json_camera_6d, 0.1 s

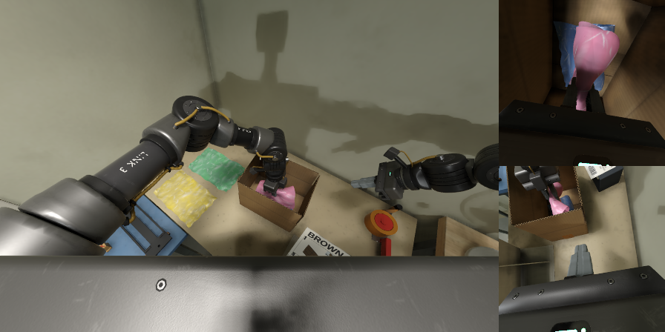R 364 61 568, -50 22 84, 50 -72 48, 0. L 113 112 722, 14 63 77, 50 -71 49, 15. Base. Head 0 56. Camera 783, 0 -56 -83
{"right": {"position": [0.364, 0.061, 0.568], "rotation": [-0.706, -0.662, -0.249, 0.502, -0.717, 0.483], "gripper": 0.000}, "left": {"position": [0.113, 0.112, 0.722], "rotation": [-0.852, -0.316, 0.418, 0.504, -0.712, 0.489], "gripper": 0.015}, "base": [0.000, 0.000, 0.000], "head": [0.001, 0.977]}

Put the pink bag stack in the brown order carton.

{"right": {"position": [0.364, 0.062, 0.568], "rotation": [-0.706, -0.663, -0.250, 0.502, -0.717, 0.483], "gripper": 0.000}, "left": {"position": [0.120, 0.123, 0.756], "rotation": [-0.852, -0.317, 0.416, 0.503, -0.716, 0.485], "gripper": 0.008}, "base": [0.000, 0.000, 0.000], "head": [0.004, 0.978]}
